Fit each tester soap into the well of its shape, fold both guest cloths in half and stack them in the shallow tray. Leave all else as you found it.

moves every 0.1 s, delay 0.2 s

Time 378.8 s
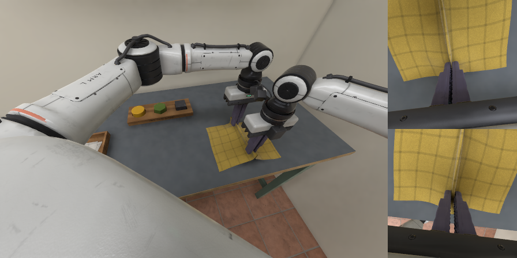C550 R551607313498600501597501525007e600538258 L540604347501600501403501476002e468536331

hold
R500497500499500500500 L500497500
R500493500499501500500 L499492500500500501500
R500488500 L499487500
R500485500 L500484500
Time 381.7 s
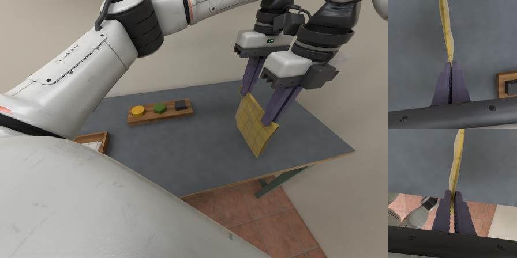C550 R551570313499600500597501524007e596519258 L540566348500600501403500476002e471517327

hold
hold
hold
hold
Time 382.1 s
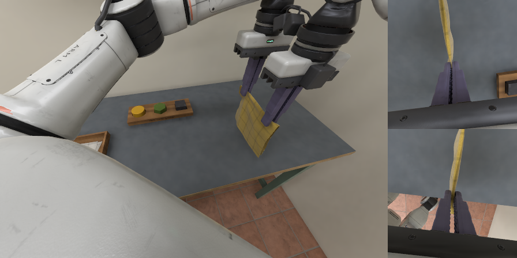C550 R551570313499600500597501524007e596519258 L540566348500600501403500476002e471517327

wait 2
B500500503
B500500509
B500500516
L500500501 B500500524
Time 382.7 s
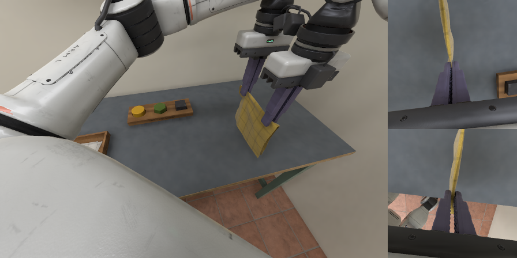C550 R551570313499600500597501524007e596519258 L540566348500600501403500476002e471517327

B500500531
R499500501 L499500501 B500500538
B500500545
B500500551
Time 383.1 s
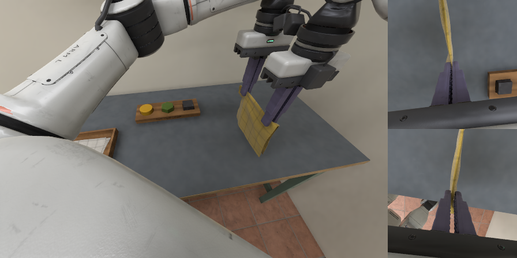C550 R551570313499600500597501524007e596519258 L540566348500600501403500476002e471517327

B500500557
B500500562
L499500500 B500500567
B500500571
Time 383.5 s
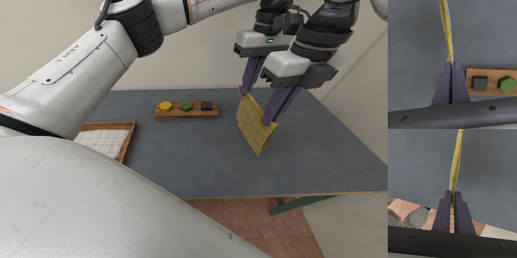C550 R550570313499600500597501524007e595519258 L540566348500600501403500476002e471517327

B500500575
B500500578
R499500500 B500500580
B500500581
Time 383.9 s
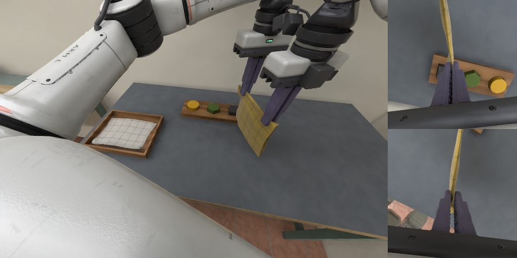C550 R550570313499600500597501524007e595519258 L540566348500600501403500476002e471517327

B500500583
B500500583
B500500583
B500500582
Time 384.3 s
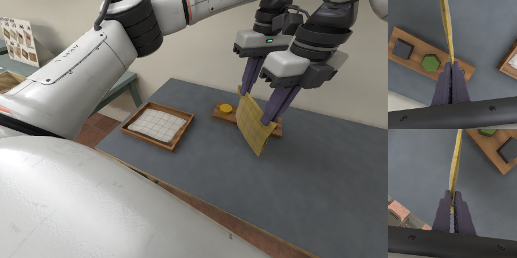C550 R550570313499600500597501524007e595519259 L540566348500600501403500476002e471517327

B500500580
B500500578
B500500575
B500500571
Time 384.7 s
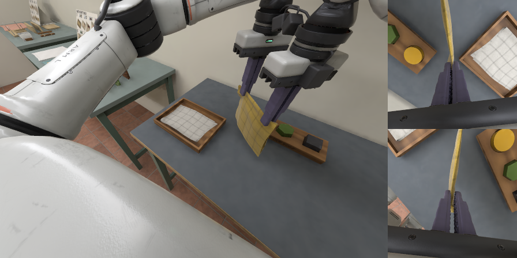C550 R550570313499600500597501524007e595519259 L540566348500600501403500476002e471517327

B500500566
B500500562
B500500557
R501499500 B500500551
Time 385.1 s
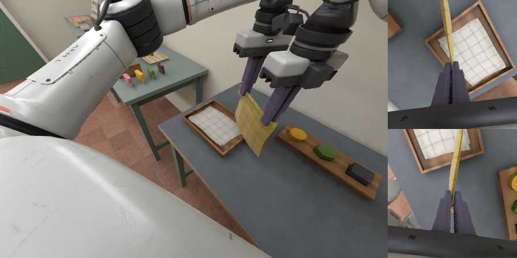C550 R550570313499600500597501524007e595519259 L540566348500600501403500476002e471517327

B500500544
R501500499 B500500538
L501500500 B500500531
R500500500500500500495 B500500524
